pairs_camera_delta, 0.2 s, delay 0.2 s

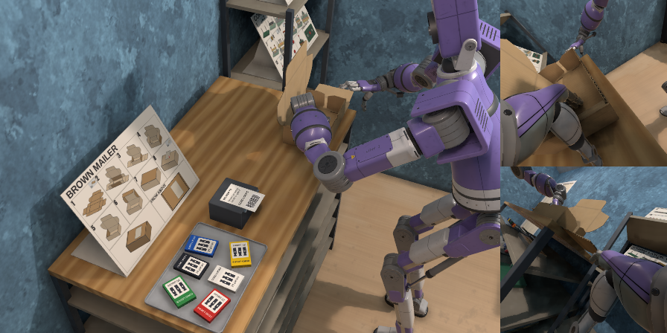R 414 -258 2237, -63 69 35, -70 -33 -63, 96, tips 15 -37 106, 21 129 106, 4 130 108, -12 131 104. L 207 -88 1884, -5 81 59, -34 54 -77, 96, tips 15 12 123, 21 -105 124, 4 -107 125, -12 -107 121. Base. Camera 2067, 0 -73 -68

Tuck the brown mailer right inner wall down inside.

R: position x=-20 y=+19 z=-11 rotation rx=+0.1 ry=+0.0 rz=-0.4 grip=-1 thumb thumb_x=+0 thumb_y=+0 thumb_z=+1 index index_x=+0 index_y=+0 index_z=+0 middle middle_x=+0 middle_y=+1 middle_z=+0 ring ring_x=+0 ring_y=+0 ring_z=+0 | L: position x=+0 y=+1 z=+0 rotation rx=-0.3 ry=+0.0 rz=+0.0 thumb thumb_x=+0 thumb_y=+0 thumb_z=+0 index index_x=+0 index_y=+0 index_z=+0 middle middle_x=+0 middle_y=+0 middle_z=+0 ring ring_x=+0 ring_y=+0 ring_z=+0 | base forward=+0 left=+0 turn_left=+0.0
